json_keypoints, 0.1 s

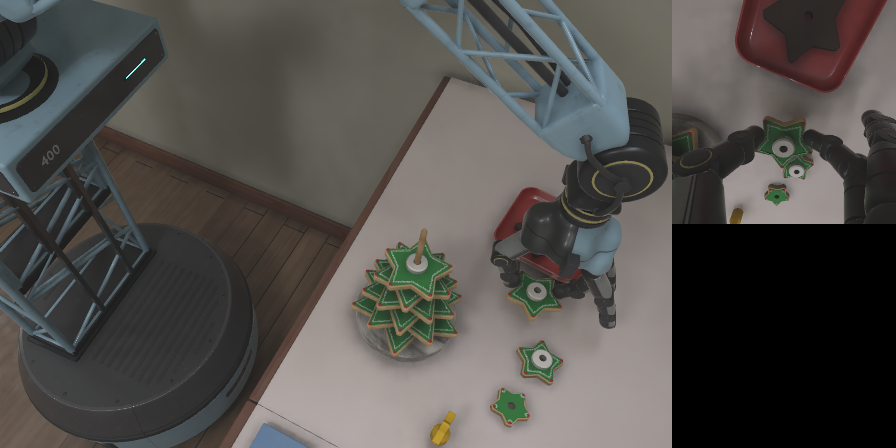R 866 91 69, 0 0 -100, 99 10 0, 45, tips 0 -35 176, 30 99 175, 0 33 178, -30 99 175. Camera 746 -380 759, -23 54 -81, 92 39 0
{"arm": {"points": [866.3, 91.5, 189.1, 834.0, 88.1, 69.1, 898.9, 94.9, 69.2], "thumb": [0.0, -35.4, 176.0], "index": [30.3, 99.0, 175.1], "middle": [0.0, 33.2, 177.7], "ring": [-30.3, 99.1, 175.1]}}

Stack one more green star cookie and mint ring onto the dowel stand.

{"arm": {"points": [866.0, 92.1, 221.3, 840.8, 89.4, 101.3, 890.9, 94.7, 101.3], "thumb": [0.0, -29.2, 174.9], "index": [30.3, 98.8, 175.2], "middle": [0.0, 24.5, 175.8], "ring": [-30.3, 98.9, 175.2]}}
